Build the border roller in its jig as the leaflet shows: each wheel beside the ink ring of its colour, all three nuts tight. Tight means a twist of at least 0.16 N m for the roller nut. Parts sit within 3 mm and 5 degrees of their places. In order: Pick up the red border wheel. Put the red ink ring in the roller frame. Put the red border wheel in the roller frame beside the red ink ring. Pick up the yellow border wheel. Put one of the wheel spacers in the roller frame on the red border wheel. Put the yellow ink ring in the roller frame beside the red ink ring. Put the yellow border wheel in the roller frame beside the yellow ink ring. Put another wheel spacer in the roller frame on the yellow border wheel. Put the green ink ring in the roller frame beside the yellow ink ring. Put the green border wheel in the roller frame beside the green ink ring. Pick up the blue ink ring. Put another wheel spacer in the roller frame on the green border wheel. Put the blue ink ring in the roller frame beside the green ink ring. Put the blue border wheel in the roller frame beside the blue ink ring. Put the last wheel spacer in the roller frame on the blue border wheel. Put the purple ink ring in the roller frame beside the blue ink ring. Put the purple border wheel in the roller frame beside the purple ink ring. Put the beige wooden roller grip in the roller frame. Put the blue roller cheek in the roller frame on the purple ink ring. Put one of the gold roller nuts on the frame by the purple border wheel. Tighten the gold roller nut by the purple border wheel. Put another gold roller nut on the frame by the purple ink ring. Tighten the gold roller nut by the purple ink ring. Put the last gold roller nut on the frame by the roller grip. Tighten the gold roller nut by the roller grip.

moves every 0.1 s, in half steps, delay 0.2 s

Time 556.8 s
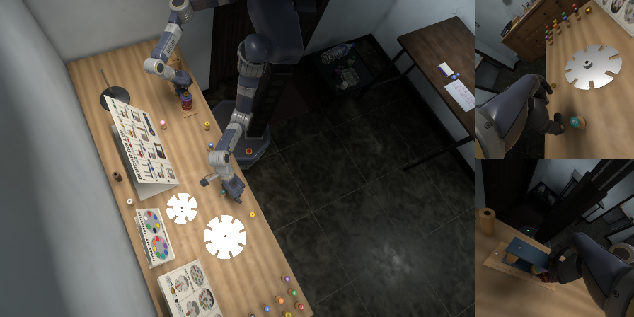C568 R473814462500600500594500535015t514533623i524560625m505564625r490543556l478542551e473751519 L536821327500600500431500573028t516483607i516423608m506457574r490460566l479461559e546801413

R503498500500508500500
R503498500500508500500
R503498500500508500500
R503498500500508500500
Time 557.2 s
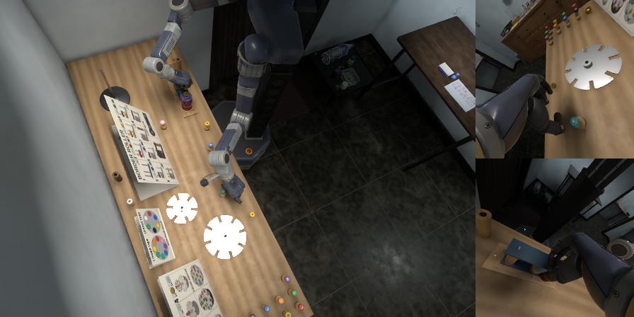C568 R473814462500600500595500530014t514533623i524560625m504564625r490543556l478542551e473752520 L536821327500600500431500573028t516483607i516423608m506457574r490460566l479461559e546801413

R501498501500500500500
hold
hold
hold
